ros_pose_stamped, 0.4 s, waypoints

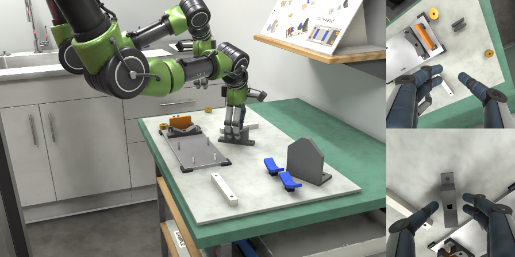R 567 59 52, 0 0 -100, -63 -78 0, 42, tips 0 -30 146, 12 29 147, -12 29 147. L 522 226 162, 0 0 -100, 57 82 0, 27, tips 0 22 145, 12 -22 147, -12 -21 147. Base. Camera 149 -922 487, 26 89 -37, 96 -29 -3
right_pose: {position: {x: 0.5673, y: 0.0588, z: 0.0517}, orientation: {x: -0.942, y: 0.335, z: 0.002, w: 0.001}}
right_gripper: {position: 0.0418}
right_thumb: {thumb_x: 0.0000, thumb_y: -0.0300, thumb_z: 0.1457}
right_index: {index_x: 0.0115, index_y: 0.0291, index_z: 0.1466}
right_middle: {middle_x: -0.0115, middle_y: 0.0287, middle_z: 0.1466}
left_pose: {position: {x: 0.5219, y: 0.2261, z: 0.1620}, orientation: {x: 0.297, y: 0.955, z: 0.001, w: 0.001}}
left_gripper: {position: 0.0267}
left_thumb: {thumb_x: 0.0000, thumb_y: 0.0221, thumb_z: 0.1454}
left_index: {index_x: 0.0115, index_y: -0.0220, index_z: 0.1470}
left_middle: {middle_x: -0.0115, middle_y: -0.0214, middle_z: 0.1469}
base: {forward: 0.0000, left: 0.0000, turn_left: 0.000}

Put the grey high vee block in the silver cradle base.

right_pose: {position: {x: 0.5679, y: 0.0591, z: 0.0468}, orientation: {x: -0.942, y: 0.335, z: 0.001, w: 0.002}}
right_gripper: {position: 0.0337}
right_thumb: {thumb_x: 0.0000, thumb_y: -0.0250, thumb_z: 0.1457}
right_index: {index_x: 0.0115, index_y: 0.0246, index_z: 0.1466}
right_middle: {middle_x: -0.0115, middle_y: 0.0242, middle_z: 0.1466}
left_pose: {position: {x: 0.5218, y: 0.2262, z: 0.1620}, orientation: {x: 0.297, y: 0.955, z: 0.001, w: 0.001}}
left_gripper: {position: 0.0268}
left_thumb: {thumb_x: 0.0000, thumb_y: 0.0222, thumb_z: 0.1454}
left_index: {index_x: 0.0115, index_y: -0.0219, index_z: 0.1470}
left_middle: {middle_x: -0.0115, middle_y: -0.0213, middle_z: 0.1468}
base: {forward: 0.0002, left: -0.0002, turn_left: 0.000}
